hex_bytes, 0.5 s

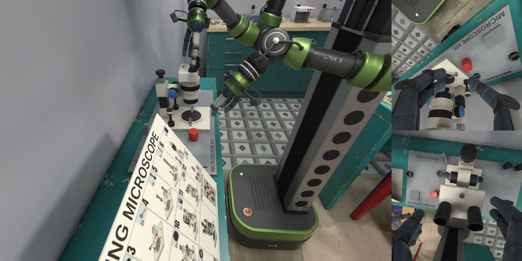R -24 208 696, -20 98 -6, -18 3 98, 114, tips 0 -66 145, 12 65 147, -12 65 147. L 76 332 536, -33 90 30, -72 -4 -69, 37, tips 0 28 146, 12 -27 146, -12 -26 147. Base. Camera 1279, -1 62 79, 100 2 0

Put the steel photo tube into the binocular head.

7657F6798809ADF484188800800800800800800800800800457B4FABD85F9C29E4B36800800800800800800800800800800800800
